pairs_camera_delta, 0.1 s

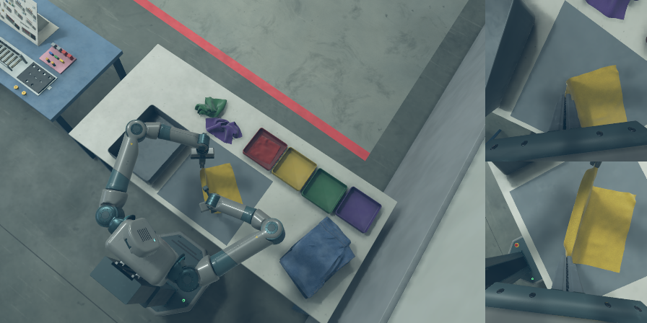R -185 258 2087, -17 23 96, 93 -28 23, 2. L -237 23 2170, -11 48 87, 99 -3 14, 2. Base. Camera 2976, 5 -34 -94

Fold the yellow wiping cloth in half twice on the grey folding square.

R: position x=+4 y=+0 z=+2 rotation rx=-0.1 ry=-0.2 rz=+0.1 grip=+1 | L: position x=+4 y=+0 z=+2 rotation rx=+0.0 ry=-0.2 rz=+0.1 grip=+3 | base forward=+27 left=-25 turn_left=+0.2
